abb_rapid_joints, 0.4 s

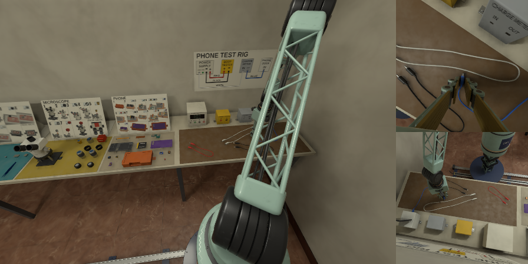R joints 68 53 102 0 24 -56, 327 -724 27, 0 0 -100, -20 -98 0, 19. Torso joints 180. Base. Camera 40 154 830, 53 -49 -69, -68 -73 0
MoveAbsJ [67.7,53.5,102.3,0.3,24.4,-56.5], vmax, fine, tool0;
g_MoveTo 18.8;
Set_torso [179.9];
Set_base [0.0,0.0,0.0];

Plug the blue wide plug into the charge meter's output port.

MoveAbsJ [67.7,52.8,102.6,-0.1,24.5,-56.1], vmax, fine, tool0;
g_MoveTo 19.5;
Set_base [0.0,-0.1,0.0];
